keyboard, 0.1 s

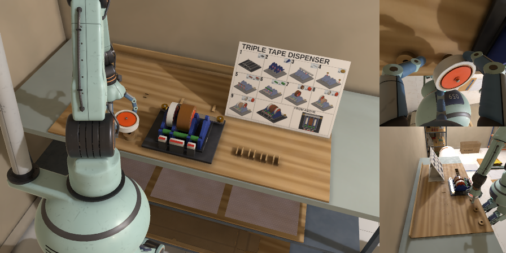R -230 949 1036, 19 97 -15, 77 -24 -59, 89, tips 0 -46 147, 51 22 147, -51 23 147. Base. Camera 1035, 2 69 72, 100 -3 0

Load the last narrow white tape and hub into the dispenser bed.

> d2 r3 w1 x15
